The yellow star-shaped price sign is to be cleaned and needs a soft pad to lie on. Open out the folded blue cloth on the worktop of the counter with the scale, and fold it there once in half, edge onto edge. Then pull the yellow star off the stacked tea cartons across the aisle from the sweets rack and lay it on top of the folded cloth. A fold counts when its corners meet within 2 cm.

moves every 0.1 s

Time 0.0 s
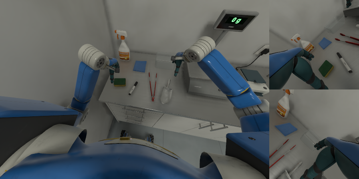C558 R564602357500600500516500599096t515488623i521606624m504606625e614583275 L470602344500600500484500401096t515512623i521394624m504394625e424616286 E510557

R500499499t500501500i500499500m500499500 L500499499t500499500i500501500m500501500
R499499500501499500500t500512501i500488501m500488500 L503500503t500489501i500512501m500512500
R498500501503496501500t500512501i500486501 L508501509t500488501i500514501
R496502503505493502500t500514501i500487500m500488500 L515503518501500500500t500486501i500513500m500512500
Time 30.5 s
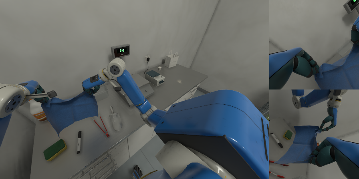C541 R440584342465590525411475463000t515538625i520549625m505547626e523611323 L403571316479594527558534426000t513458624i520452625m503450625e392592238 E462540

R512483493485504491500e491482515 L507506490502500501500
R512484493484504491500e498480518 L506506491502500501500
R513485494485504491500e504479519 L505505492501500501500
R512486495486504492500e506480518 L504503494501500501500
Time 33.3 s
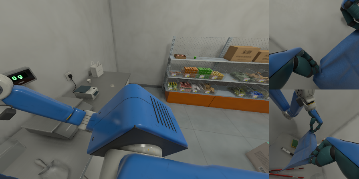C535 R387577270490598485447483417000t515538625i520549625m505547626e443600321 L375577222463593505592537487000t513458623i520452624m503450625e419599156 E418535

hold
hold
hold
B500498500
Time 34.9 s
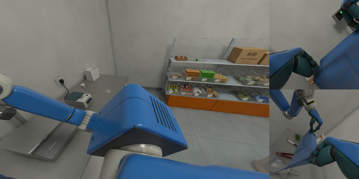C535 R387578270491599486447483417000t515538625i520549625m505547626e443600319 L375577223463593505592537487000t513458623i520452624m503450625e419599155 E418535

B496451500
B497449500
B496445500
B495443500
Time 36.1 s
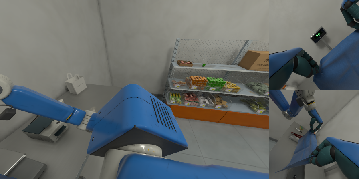C535 R387578270491599486447483417000t515538625i520549625m505547626e443600317 L375577222463593505592537487000t513458623i520452624m503450625e419599153 E418535

B494425500
B494426500
B494424500
B494423500
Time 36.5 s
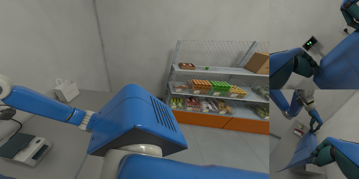C535 R387577270490599486447483417000t515538625i520549625m505547626e443600317 L375577222463593505592537487000t513458623i520452624m503450625e418599153 E418535

B494424500
B494423500
B495424500
B494424500
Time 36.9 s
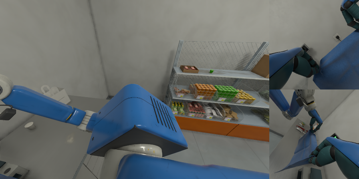C535 R387577270490598486447483417000t515538625i520549625m505547626e442600317 L375577222463593505592537487000t513458623i520452624m503450625e418599152 E418535

B494424500
B494426500
B494426500
B494428500
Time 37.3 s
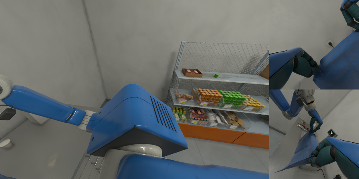C535 R387577270490598485447483417000t515538625i520549625m505547626e443600316 L375577222463593505592537487000t513458623i520452624m503450625e418599152 E418535

B495429500
B495431500
B495432500
B495435500
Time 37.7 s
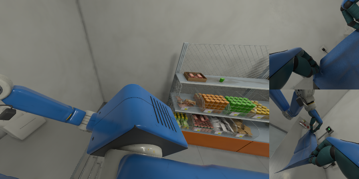C535 R387577270490598485447483417000t515538625i520549625m505547626e443600317 L375577222463593505592537487000t513458623i520452624m503450625e419599153 E418535

B495436499
B495438499
B495441500
B495444500
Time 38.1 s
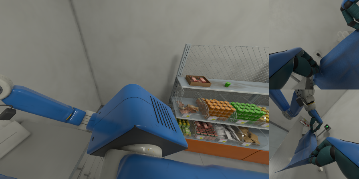C535 R387577270490598485447482417000t515538625i520549625m505547626e443600317 L375577222463593505592537487000t513458623i520452624m503450625e418599153 E418535

B496446500
B496449500
B496451500
B496454500
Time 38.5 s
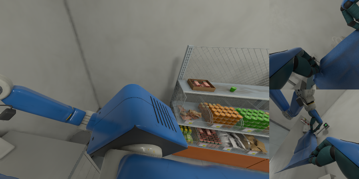C535 R387578270490598485447483417000t515538625i520549625m505547626e443600318 L375577222463593505592537487000t513458623i520452624m503450625e419599153 E418535

B497458500
B497462500
B498465500
B498468500
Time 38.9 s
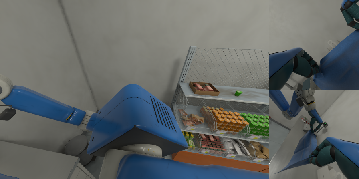C535 R387577270490598485447482417000t515538625i520549625m505547626e443600318 L375577222463593505592537487000t513458623i520452624m503450625e419599154 E418535

B498472500
B498476500
B498480500
B499483500
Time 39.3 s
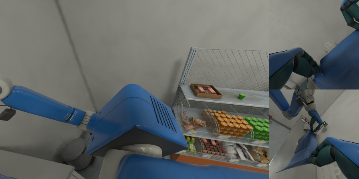C535 R387577270490598485447482417000t515538625i520549625m505547626e443600318 L375577222463593505592537487000t513458623i520452624m503450625e419599154 E418535

B499487500
B499491500
B499496500
hold
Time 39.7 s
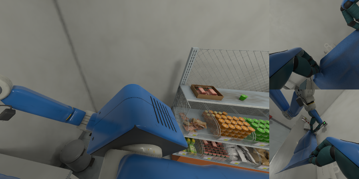C535 R387577269490598485447482417000t515538625i520549625m505547626e443600319 L375577222463593505592537487000t513458623i520452624m503450625e419599155 E418535

hold
hold
hold
hold
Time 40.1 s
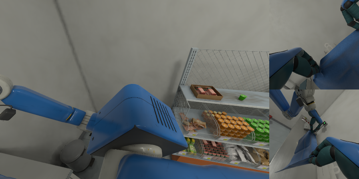C535 R387577270490598486447483417000t515538625i520549625m505547626e443600321 L375577222463593505592537487000t513458623i520452624m503450625e419599157 E418535

hold
E501501
E513502
E536506
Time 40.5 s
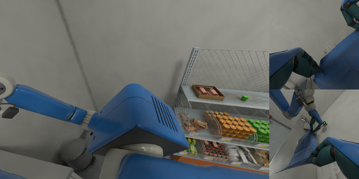C536 R388577273490598486445483419000t515538625i520549625m505547626e446600322 L375577226463593506591537484000t513458623i520452624m503450625e417599159 E419535

E567511
E599516
E627520
E646523
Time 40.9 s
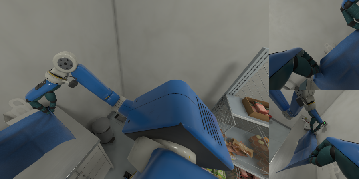C540 R417576316485598491416483449000t515538625i520549625m505547626e490599337 L385576279469593521577537448000t513458623i520452624m503450625e396597200 E444539

E656525
E657525
E647523
E630520
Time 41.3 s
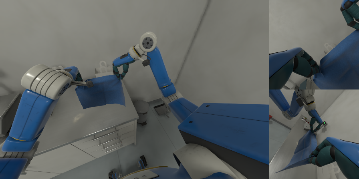C546 R488574350483598502402483512000t515538625i520549625m505547626e558596321 L440573340488593535528537412000t513458623i520452624m503450625e400595271 E482545

E604516
E570511
hold
hold
